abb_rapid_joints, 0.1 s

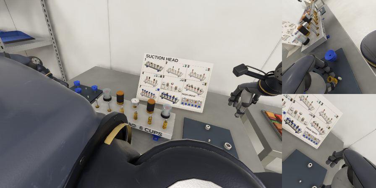R joints 124 89 -115 112 78 -65 26, 490 -442 207, 0 0 -100, 100 -2 0, 52, tips 15 13 124, 24 80 126, 6 80 126, -10 40 66, -21 39 60. L joints 84 79 -104 98 125 -57 -80, 433 362 32, 0 0 -100, -15 99 0, 8, tips 15 -34 124, 24 -57 126, 6 -59 125, -10 -40 63, -21 -39 57. Torso joints 706. Base. Camera 20 -189 489, 81 21 -55, 30 -95 8
T_ROB_R: MoveAbsJ [124.2,89.1,-114.8,111.5,78.3,-64.8,26.4], vmax, fine, tool0;
T_ROB_R: g_MoveTo 51.8;
T_ROB_R: Set_thumb [15.3,13.1,124.3];
T_ROB_R: Set_index [23.7,79.8,125.7];
T_ROB_R: Set_middle [6.1,79.8,125.6];
T_ROB_R: Set_ring [-9.9,40.0,65.8];
T_ROB_R: Set_little [-21.5,39.2,59.9];
T_ROB_L: MoveAbsJ [84.0,79.1,-104.5,97.8,125.0,-57.1,-79.7], vmax, fine, tool0;
T_ROB_L: g_MoveTo 8.4;
T_ROB_L: Set_thumb [14.7,-34.4,124.2];
T_ROB_L: Set_index [24.0,-56.8,125.6];
T_ROB_L: Set_middle [6.3,-58.7,125.0];
T_ROB_L: Set_ring [-9.7,-40.1,63.4];
T_ROB_L: Set_little [-21.0,-39.3,57.1];
Set_torso [705.8];
Set_base [0.0,0.0,0.0];

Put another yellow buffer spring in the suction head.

T_ROB_R: Set_thumb [15.5,12.7,124.3];
T_ROB_R: Set_index [23.7,79.5,125.7];
T_ROB_R: Set_middle [6.1,79.4,125.6];
T_ROB_R: Set_little [-21.7,39.1,59.3];
T_ROB_L: MoveAbsJ [85.4,80.0,-103.3,98.9,124.4,-59.0,-77.9], vmax, fine, tool0;
T_ROB_L: g_MoveTo 0.0;
T_ROB_L: Set_thumb [16.0,-44.0,121.3];
T_ROB_L: Set_index [22.8,-50.3,123.8];
T_ROB_L: Set_middle [6.2,-52.9,123.2];
T_ROB_L: Set_ring [-9.7,-40.1,60.4];
T_ROB_L: Set_little [-20.0,-39.3,55.5];
Set_base [0.1,0.0,0.0];
